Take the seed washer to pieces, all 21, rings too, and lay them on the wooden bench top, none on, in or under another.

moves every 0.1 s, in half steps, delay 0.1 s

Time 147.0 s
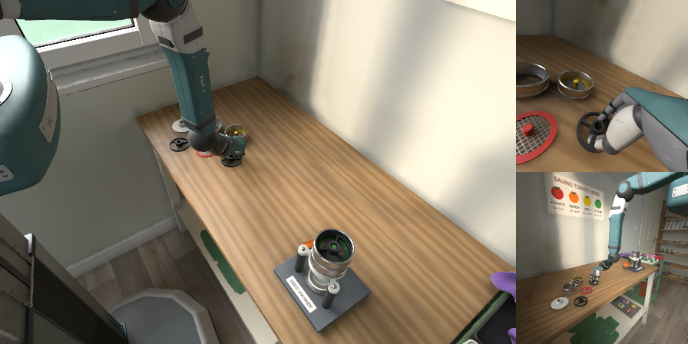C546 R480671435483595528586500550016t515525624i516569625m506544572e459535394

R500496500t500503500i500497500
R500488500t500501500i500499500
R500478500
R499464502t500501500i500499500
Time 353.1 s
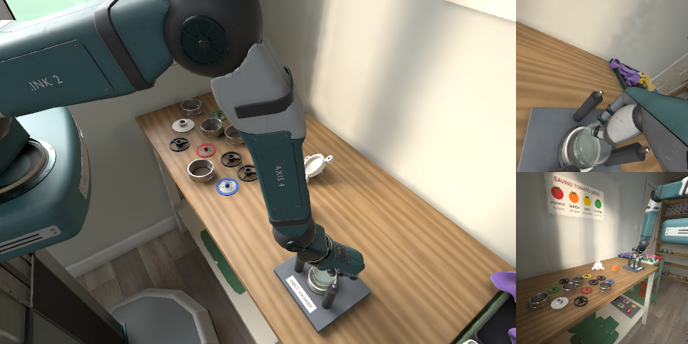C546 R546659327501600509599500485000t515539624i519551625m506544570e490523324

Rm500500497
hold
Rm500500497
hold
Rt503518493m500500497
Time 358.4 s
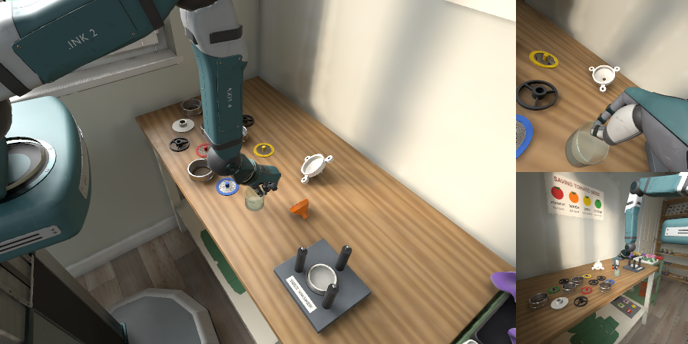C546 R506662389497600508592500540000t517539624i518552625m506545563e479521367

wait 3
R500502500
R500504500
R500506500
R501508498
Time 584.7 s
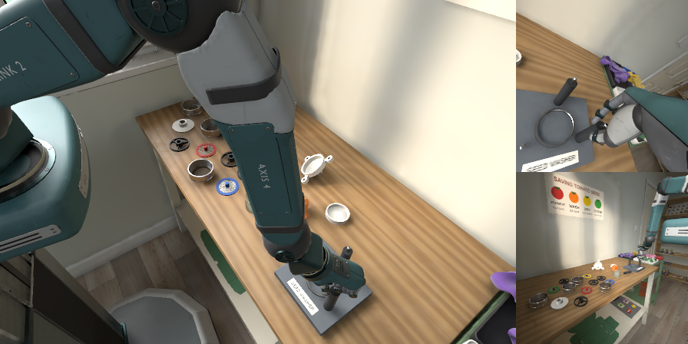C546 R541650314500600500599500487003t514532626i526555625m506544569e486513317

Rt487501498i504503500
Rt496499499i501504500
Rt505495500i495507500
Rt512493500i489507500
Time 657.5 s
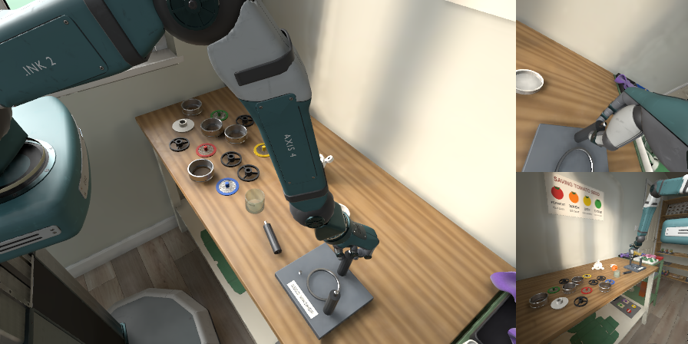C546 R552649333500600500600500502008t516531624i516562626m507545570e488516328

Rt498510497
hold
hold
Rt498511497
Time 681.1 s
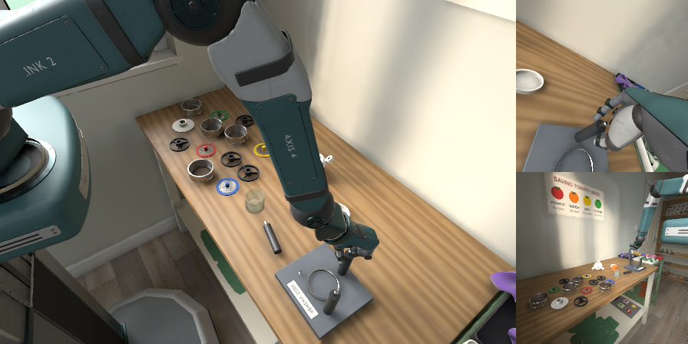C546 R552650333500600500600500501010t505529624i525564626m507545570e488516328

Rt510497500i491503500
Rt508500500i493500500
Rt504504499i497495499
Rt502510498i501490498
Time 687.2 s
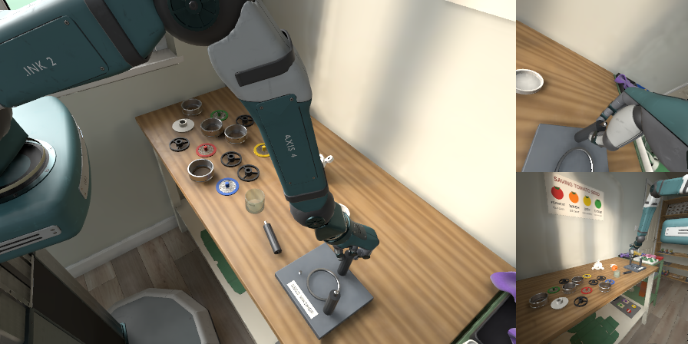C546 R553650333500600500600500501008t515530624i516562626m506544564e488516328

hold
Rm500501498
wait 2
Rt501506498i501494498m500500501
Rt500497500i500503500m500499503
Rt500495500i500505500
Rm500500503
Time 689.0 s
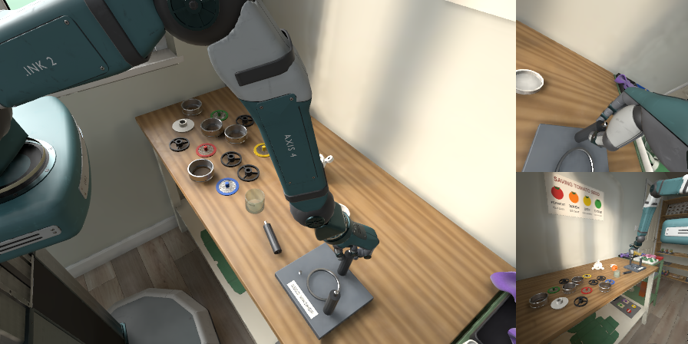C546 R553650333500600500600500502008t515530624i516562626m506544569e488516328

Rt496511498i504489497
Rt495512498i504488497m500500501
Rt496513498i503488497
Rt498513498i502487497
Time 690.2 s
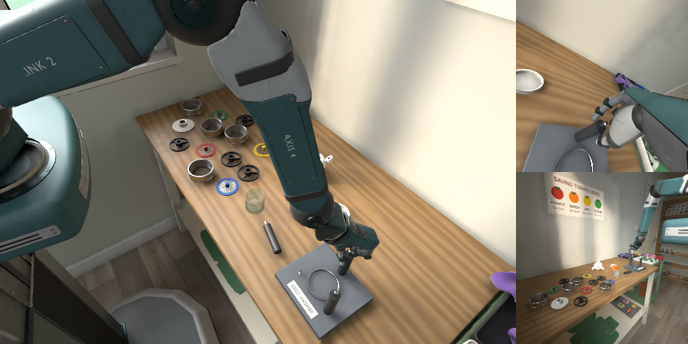C546 R552650333500600500600500501008t503530625i527562626m506544570e488516328

Rt511499500i491501500
Rt506505499i496494499
Rt502510498i500489498
Rt501511498i501488498
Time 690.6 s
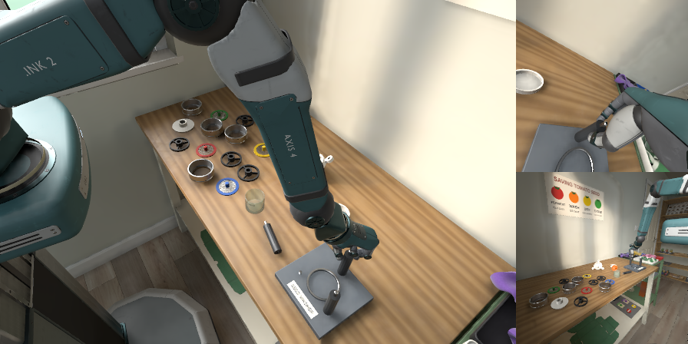C546 R552650333500600500600500501009t516529624i516563625m506544570e488516328

Rt498510498
Rt497510498i502490497
Rt496510498i503490497
Rt496511498i504489497
Rt496512498i505489497
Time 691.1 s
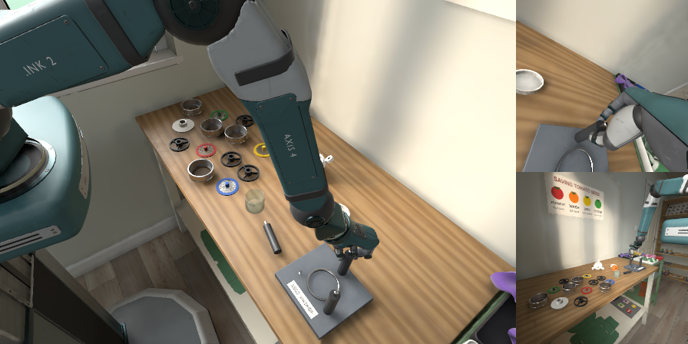C546 R552650333500600500600500502008t513530625i518562626m506544570e488516328

Rt496513498i504488497
Rt497513498i502487497
Rt499513498i501488497
Ri500488497
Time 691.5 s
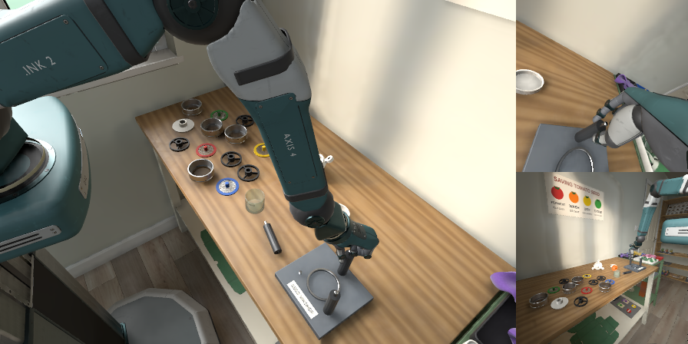C546 R552649333500600500600500502004t507533625i524559626m506544570e488516328

Rt495502499i503499499
Rt494499500i504502500
Rt496497500i502503500
Rt503494500i498506500
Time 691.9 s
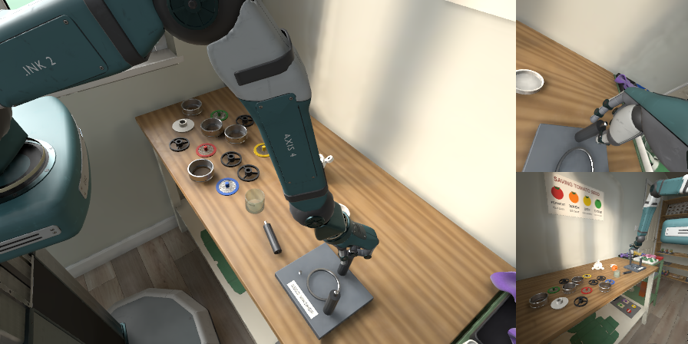C546 R552650333500600500600500501001t501535625i529557626m506544570e488516328

Rt510493500i491508500
Rt514493500i487507500
Rt512496500i488503500
Rt508502499i494497499
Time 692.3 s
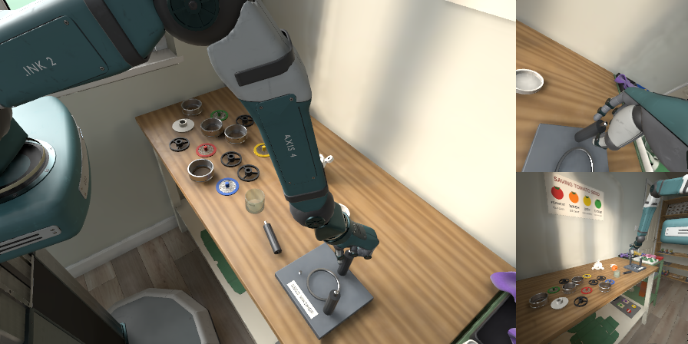C546 R552650333500600500600500501013t512527625i519566626m506544570e488516328

Rt503508498i499491498
Rt501512498i501488498
Rt498510498i501489498
Ri502490498
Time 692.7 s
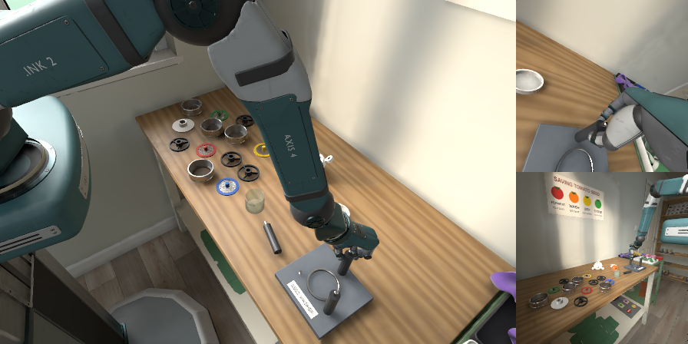C546 R552650333500600500600500502008t516530624i516562626m506544570e488517328

Rt497510498i503490497
Rt497511498i504489497
Rt496512498i504489497
Rt496513498i504488497
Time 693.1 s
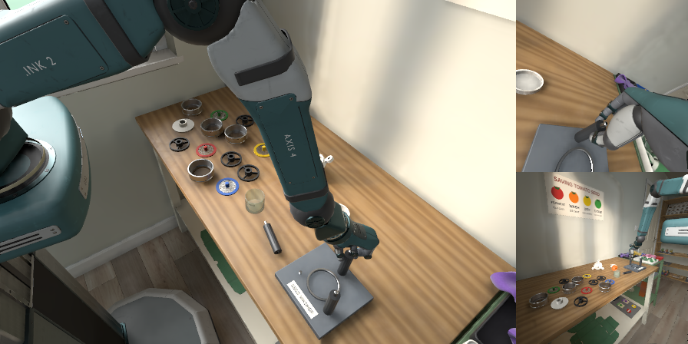C546 R552649333500600500600500501007t513530625i519562626m506544570e488516328

Rt496513498i503488497
Rt498513498i502487497
Rt500513498
Rt497503499i503498499
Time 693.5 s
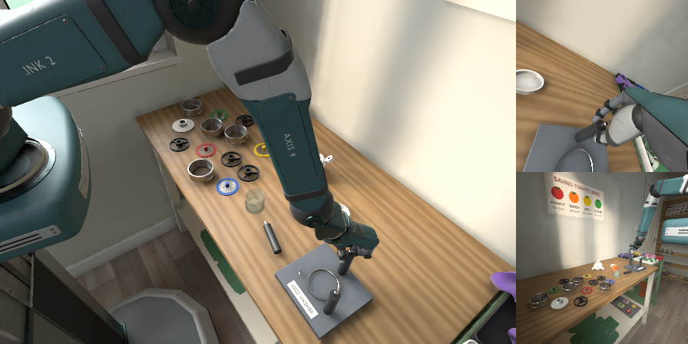C546 R552649333500600500600500501002t505534625i526558626m506544570e488516328

Rt495500500i504501500
Rt495498500i504502500
Rt500496500i500504500
Rt507493500i494507500
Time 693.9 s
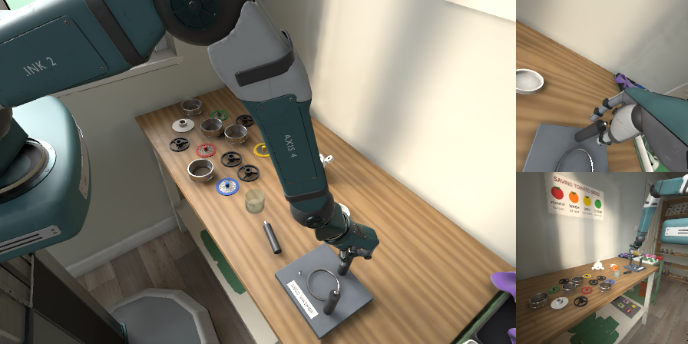C546 R552650333500600500600500501002t500534625i531558626m506544570e488516328

Rt513492500i488507500
Rt514494500i487505500
Rt509499499i491500499
Rt505506499i497493499
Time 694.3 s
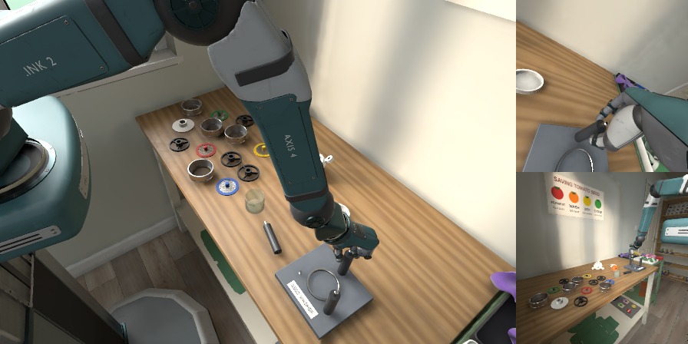C546 R552650333500600500600500501014t514526625i517566626m506544570e488516328

Rt501511498i500489498
Rt498511498i501488498
hold
Ri503490497
Rt497510498i504489497
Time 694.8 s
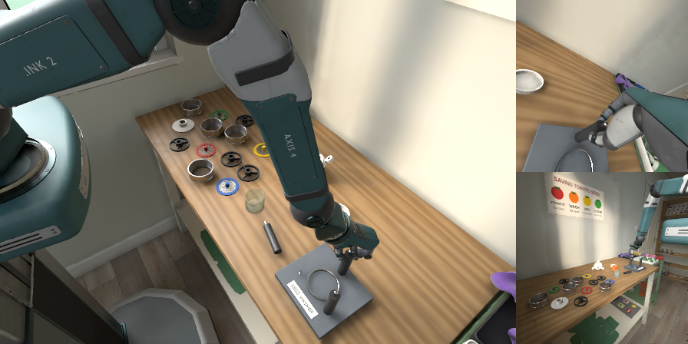C546 R553650333500600500600500502008t515530625i515562626m506544570e488516328

Rt496511498i505489497
Rt496512498i505489497
Rt496513498i503488497
Rt498513498i502487497
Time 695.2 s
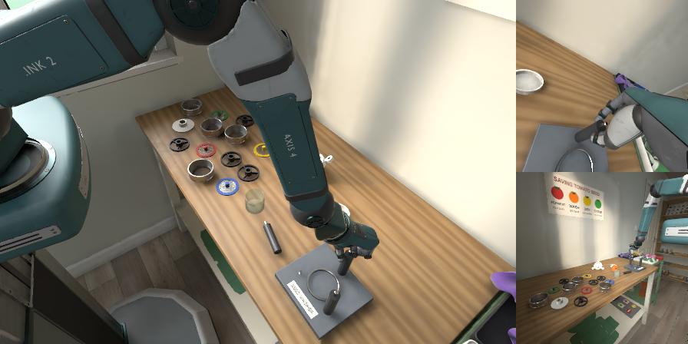C546 R552649333500600500600500501006t510531625i522561626m506544570e488516328

Rt500513498
Rt498503500i503497500
Rt497500500i503500500
Rt496498500i504502499
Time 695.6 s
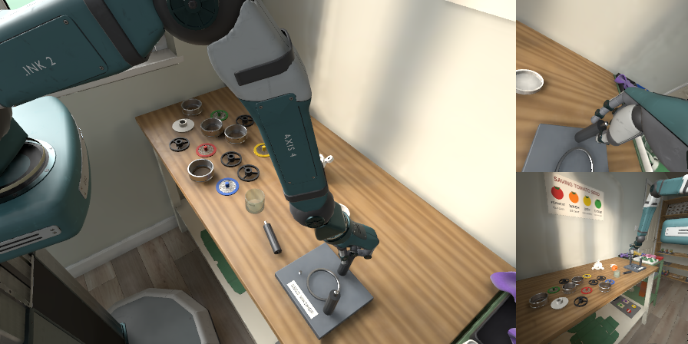C546 R552649333500600500600500501000t502536624i527557626m506544570e488516328

Rt499497500i502503499
Rt504493500i497507500
Rt511492500i490508500
Rt514493500i486506500
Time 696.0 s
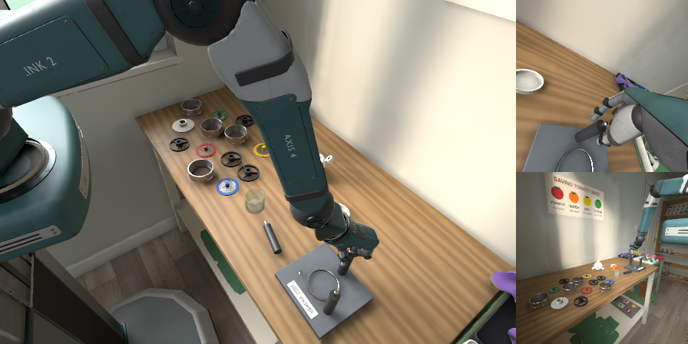C546 R552650333500600500600500502005t501532625i529560625m506544570e488516328

Rt511497500i489502500
Rt507503499i495496499
Rt503510498i500490498
Rt501512498i501488498
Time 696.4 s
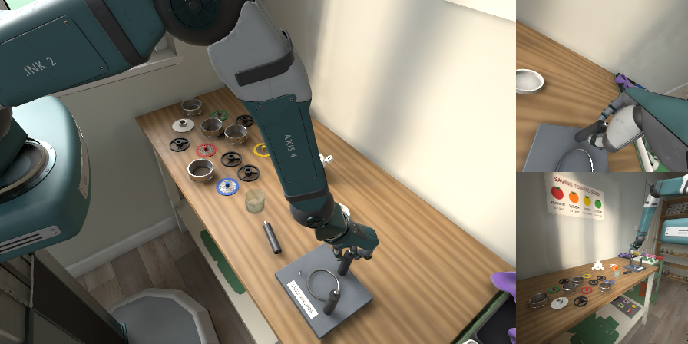C546 R552650333500600500600500502012t515527624i515565625m506544570e488516328

Rt498510498i501490498
Ri502490498
Rt497510498i503490497
Rt497511498i504489497
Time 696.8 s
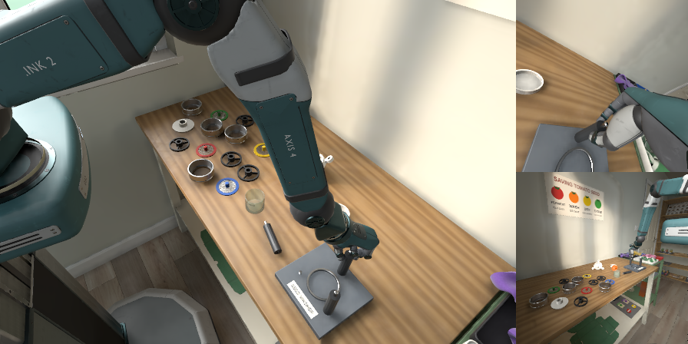C546 R552650333500600500600500502008t514530624i516562626m506544570e488516328

Rt497512498i505489497
Rt498512498i505489497
Rt499513498i503488497
Ri501488497
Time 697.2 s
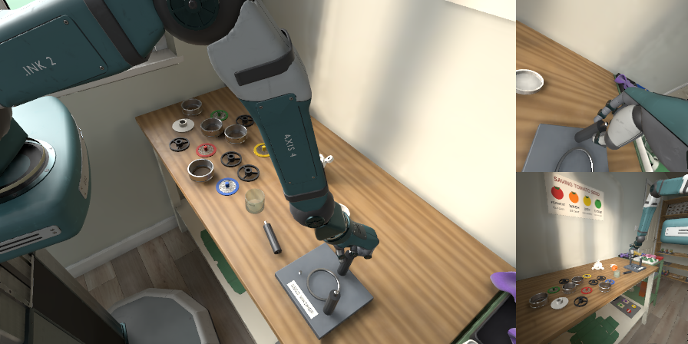C546 R552649333500600500600500502005t508532624i523560626m506544570e488516328

Rt502512498i499488497
Rt498501500i503499500
Rt496498501i504502500
Rt497497501
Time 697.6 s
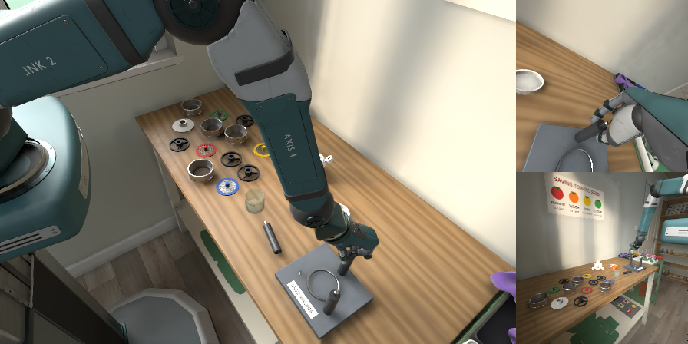C546 R552649333500600500600500502000t503536624i528556626m506544570e488516328

Rt501494500i499505500
Rt508492500i492507500
Rt513492500i487507500
Rt513495500i488505500
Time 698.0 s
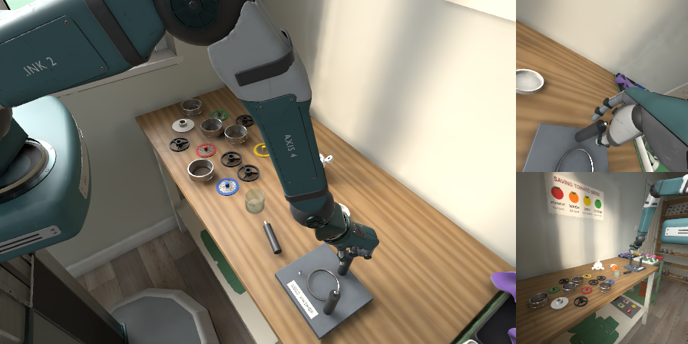C546 R552650333500600500600500502007t503531625i527562626m506544570e488516328

Rt509501499i493499499
Rt504508498i498492498
Rt501512498i500488498
Rt498510498i501489498
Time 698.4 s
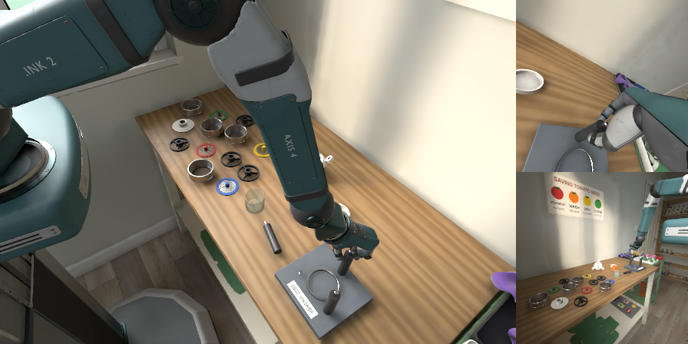C546 R552650333500600500600500502010t516529624i516563625m506544570e488516328

Ri502490498
Rt498509498i503490498
Rt498510498i504490497
Rt497511498i504490497
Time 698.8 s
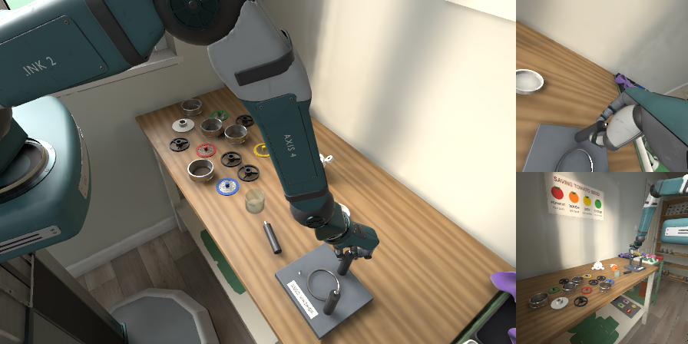C546 R552650333500600500600500502008t514530624i516562626m506544570e488516328

Rt497512498i503489497
Rt498513498i503489497
hold
Rt501512498i501489497
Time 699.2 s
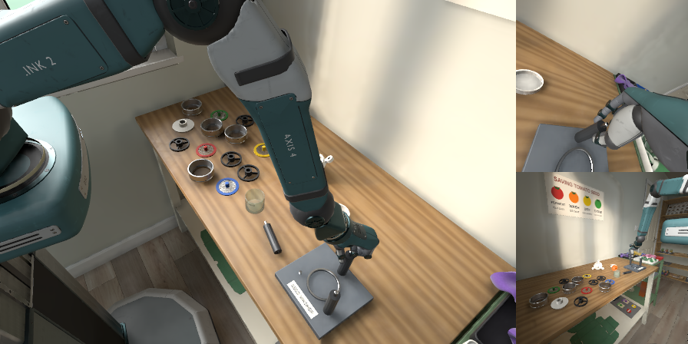C546 R552649333500600500600500502005t507532625i522560626m506544570e488516328

Rt498502500i503498500
Rt497498500i504501500
Rt497497500i504502500
Rt500496500i501504500
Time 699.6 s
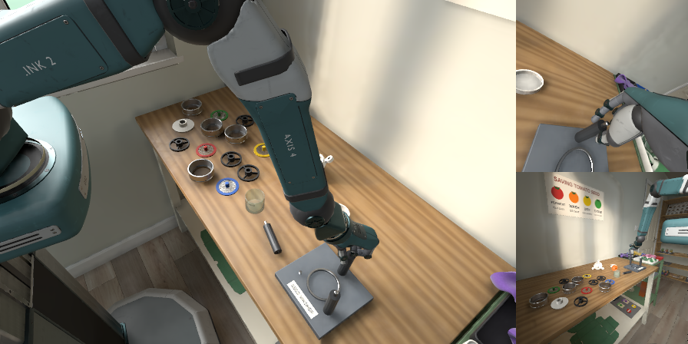C546 R552649333500600500600500502002t503534624i527558626m506544570e488516328

Rt505494500i495506500
Rt511493500i489506500
Rt513495500i488504500
Rt509499500i491500500
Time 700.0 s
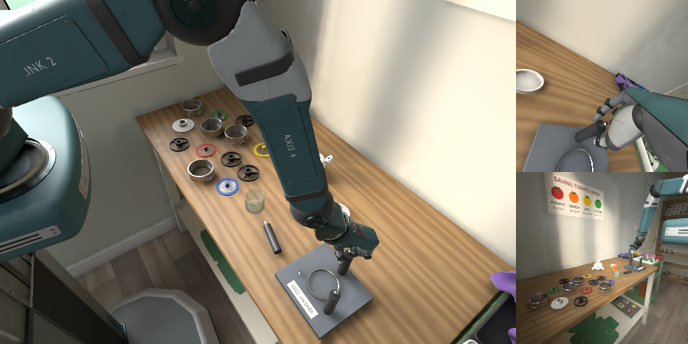C546 R552650333500600500600500502011t507528624i523564626m506544570e488516328

Rt505505499i497494499
Rt502511498i501489498
Rt501512498i502488498
Rt498510498
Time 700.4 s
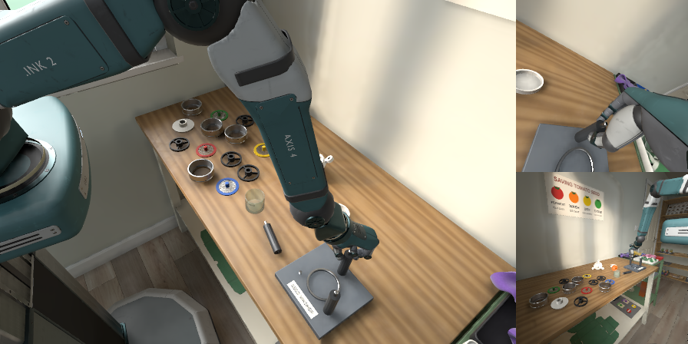C546 R552650333500600500600500502009t516529624i516562626m506544570e488516328

Ri501490497
hold
Rt499509498
Ri502490497
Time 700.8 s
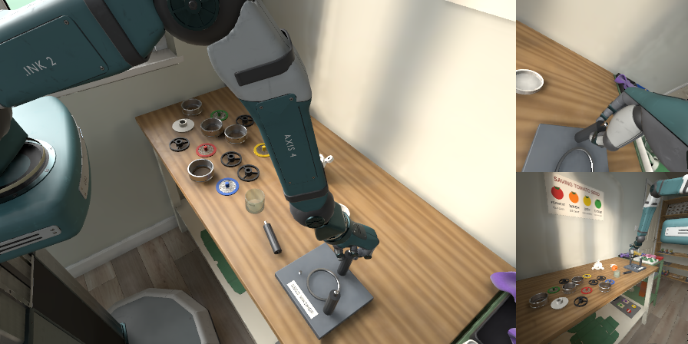C546 R552650333500600500600500502008t514530624i516561626m506544570e488516328

hold
Rt500510498
Ri502490497
Rt500510498
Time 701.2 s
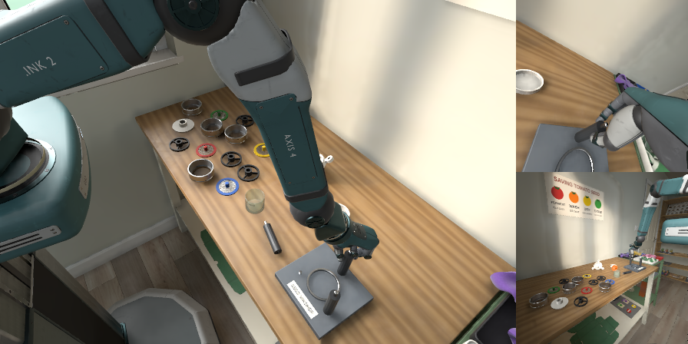C546 R552650333500600500600500502008t512530624i517561626m506544570e488516328

Rt500498500i501502500
Rt500495500i501505500
Rt501496500
Rt502497500i499503500
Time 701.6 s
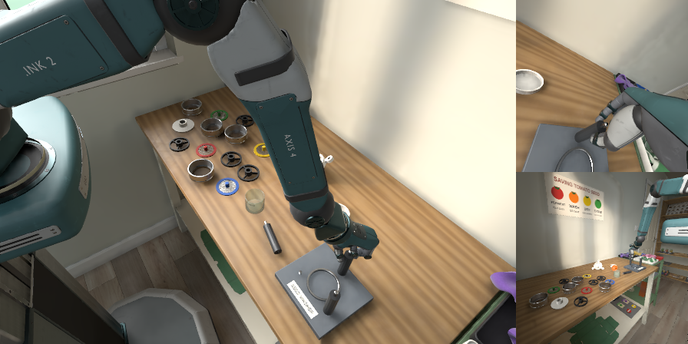C546 R552650333500600500600500502010t511528625i518563626m506544570e488516328

Rt503499500i497501500
Rt504499500i496501500
Rt503501500i497499500
Rt502504499i499496499
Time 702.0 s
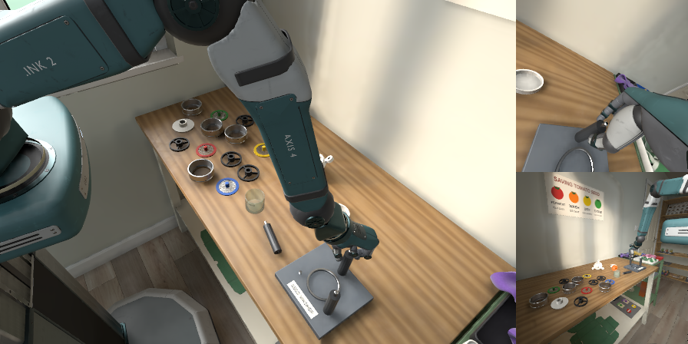C546 R552650333500600500600500502015t514526625i516567626m506544570e488516328

Rt501509498i501490498
Rt501512498i502488498
Rt498510498i502489498
hold
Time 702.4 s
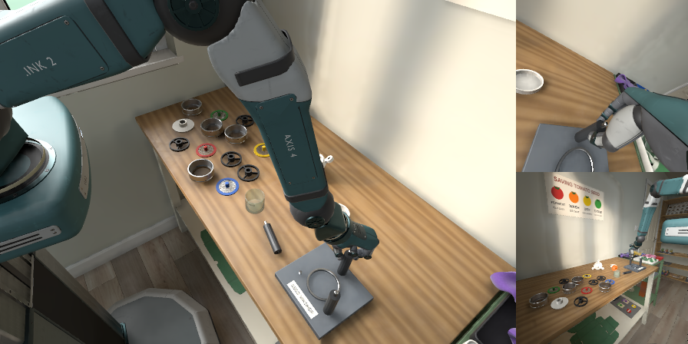C546 R552650333500600500600500502008t516530624i515562626m506544570e488516328

hold
hold
hold
hold
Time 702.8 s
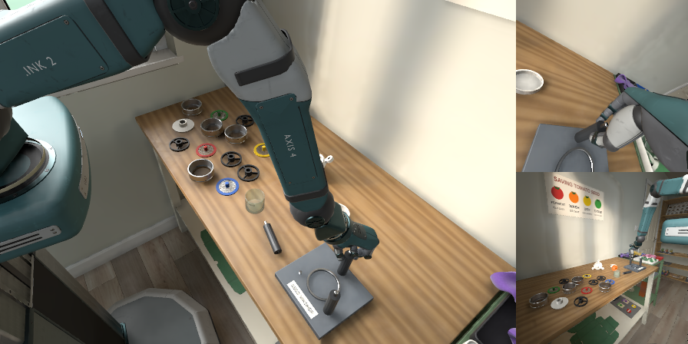C546 R552650333500600500600500502008t514530624i516562626m506544570e488516328

hold
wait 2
Rt503509498i501492497
Rt502503500i500498499
Rt502497500i500504500
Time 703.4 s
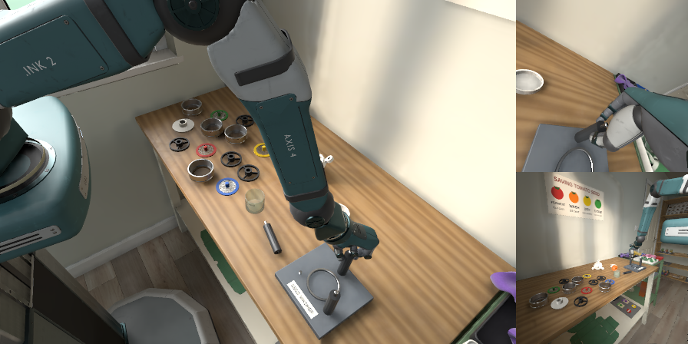C546 R552650333500600500600500502008t514530624i516562626m506544570e488516328

Rt501496500i500504500
hold
Rt500498500
hold
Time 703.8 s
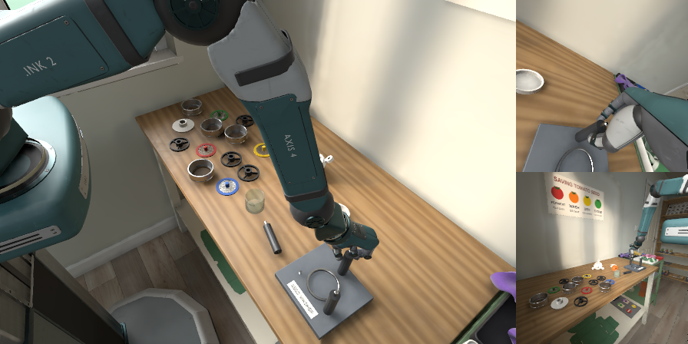C546 R552650333500600500600500502014t516526624i516566626m506544570e488516328

Rt499499500
Rt500501500m500500501
Ri499501500m500499504
hold
Rt500505500i500494500
Ri500494500
Rt500505500i501493500
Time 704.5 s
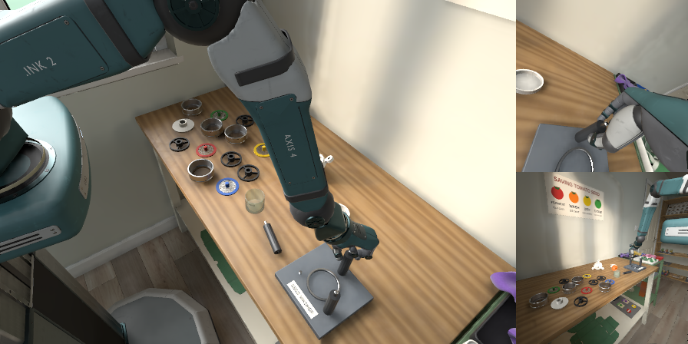C546 R552650333500600500600500502010t515529624i515564626m507543574e488516328

Rt500502500i500496499
Rt500506498i501493497m500500499
Rt501510497i501490496m500500497
hold
